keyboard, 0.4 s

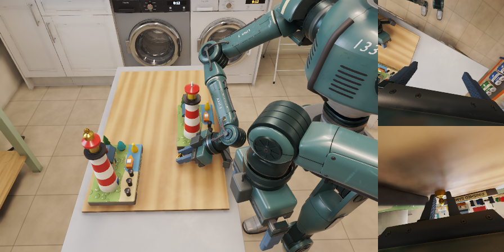R -33 715 546, -76 63 13, -17 0 -98, 25. L 108 446 218, 0 100 0, 27 0 -96, 110. Base. Camera 1595, -1 72 69, 100 1 0

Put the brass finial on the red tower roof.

R> r12 x25
